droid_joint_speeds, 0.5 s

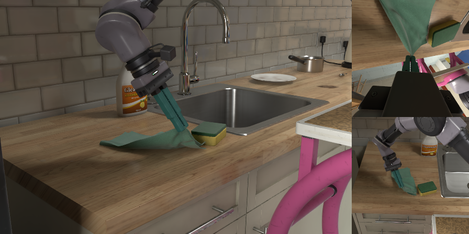R joints -61 49 -12 87 -14 90 19, 518 342 987, -37 -36 -86, 5 -93 37, 2. Camera -56 944 1236, 67 -69 -27, -72 -70 0

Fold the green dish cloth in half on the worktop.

[0.04, -0.01, 0.01, 0.04, 0.11, -0.02, 0.03, 0.99]
